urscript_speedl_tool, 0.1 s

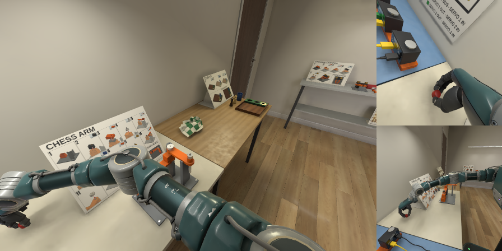R -562 539 227, 1 100 0, -99 1 15, 13, tips 15 31 124, 24 59 126, 7 60 126, -10 41 58, -21 40 53. Base. Head -44 33. Camera 1368, 0 54 84, 100 0 0

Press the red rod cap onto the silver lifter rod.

speedl(in_tool([-0.051, -0.211, -0.128, 0.05, 0.00, 0.13]), a=5)
rq_move(255)
set_thumb([0.000, 0.000, 0.000])
set_index([0.000, 0.000, 0.000])
set_middle([0.000, 0.000, 0.000])
set_ring([0.002, 0.015, -0.014])
set_little([0.000, 0.000, 0.000])
set_base([0.000, 0.000, 0.00])
set_head([0.00, 0.00])
